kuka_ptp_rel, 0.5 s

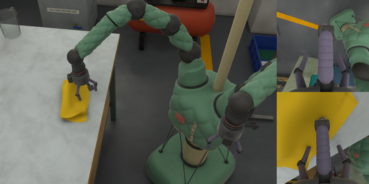R joints 22 26 15 79 -21 60 49, 522 -416 828, -8 5 -100, -86 -50 5, 99. L joints 3 -2 -9 119 -21 72 4, 369 302 1045, 0 0 -100, 0 -100 0, 102. Torso joints 95. Camera 1048 569 2027, -46 -50 -73, -77 64 4

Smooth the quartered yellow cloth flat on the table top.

R: PTP_REL {A1 -3.75, A2 -9.11, A3 3.97, A4 13.37, A5 -1.26, A6 -7.09, A7 15.72}
R: GRIP(99.5)
L: PTP_REL {A1 0.01, A2 0.04, A3 0.03, A4 0.00, A5 -0.01, A6 -0.05, A7 0.01}
